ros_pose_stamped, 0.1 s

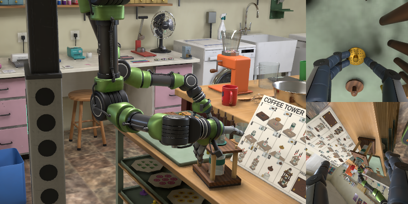R 379 -442 226, 57 54 -62, -81 22 -55, 126, tips 0 -75 146, 12 74 147, -12 74 147. L 602 216 32, -1 0 -100, 91 -42 -1, 31, tips 0 25 146, 12 -24 146, -12 -24 147. Base. Camera -198 -1606 725, 28 92 -27, 96 -29 2
right_pose: {position: {x: 0.3789, y: -0.4416, z: 0.2258}, orientation: {x: -0.625, y: 0.649, z: -0.005, w: 0.433}}
right_gripper: {position: 0.1261}
right_thumb: {thumb_x: 0.0000, thumb_y: -0.0749, thumb_z: 0.1456}
right_index: {index_x: 0.0115, index_y: 0.0736, index_z: 0.1467}
right_middle: {middle_x: -0.0115, middle_y: 0.0736, middle_z: 0.1467}
left_pose: {position: {x: 0.6023, y: 0.2161, z: 0.0324}, orientation: {x: -0.844, y: -0.537, z: 0.002, w: 0.002}}
left_gripper: {position: 0.0314}
left_thumb: {thumb_x: 0.0000, thumb_y: 0.0247, thumb_z: 0.1457}
left_index: {index_x: 0.0115, index_y: -0.0237, index_z: 0.1464}
left_middle: {middle_x: -0.0115, middle_y: -0.0239, middle_z: 0.1466}
base: {forward: 0.0000, left: 0.0000, turn_left: 0.000}

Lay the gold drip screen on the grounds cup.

right_pose: {position: {x: 0.3789, y: -0.4415, z: 0.2258}, orientation: {x: -0.625, y: 0.649, z: -0.005, w: 0.433}}
left_pose: {position: {x: 0.6023, y: 0.2161, z: 0.0323}, orientation: {x: -0.844, y: -0.537, z: 0.002, w: 0.002}}
left_gripper: {position: 0.0214}
left_thumb: {thumb_x: 0.0000, thumb_y: 0.0198, thumb_z: 0.1456}
left_index: {index_x: 0.0115, index_y: -0.0193, index_z: 0.1464}
left_middle: {middle_x: -0.0115, middle_y: -0.0195, middle_z: 0.1466}
